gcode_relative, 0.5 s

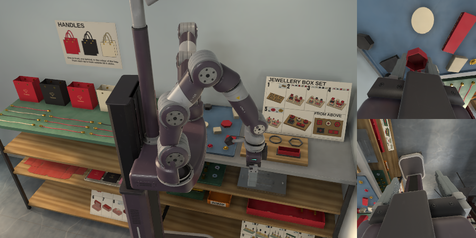R 328 -118 251, 0 0 -100, 0 -100 0, 94. L 22 541 83, -1 1 -100, -51 -86 0, 48. Base. Camera 246 -1033 1122, -15 81 -57, 99 15 -6

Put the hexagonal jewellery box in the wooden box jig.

T1 G91 G1 X0.6 Y0.2 Z-0.1
T2 G91 G1 X96.5 Y-30.7 Z4.8 A-0.2 B-0.2 C4.1 S43.6
